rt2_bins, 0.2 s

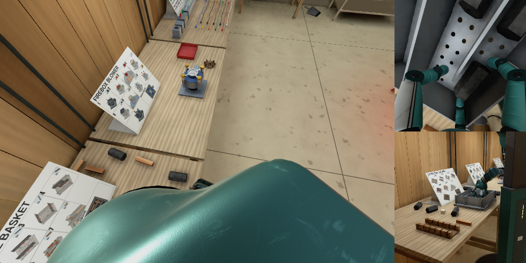R 123 178 61, 15 11 -98, -79 -58 -19, 96, tips 0 -35 152, 58 33 152, -58 33 152. Base. Camera 81 -46 850, 38 -35 -86, -67 -74 0

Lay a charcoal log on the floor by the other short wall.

0 128 128 128 128 128 128 98 128 128 128 127 127 128 132 125 128 128 128 128
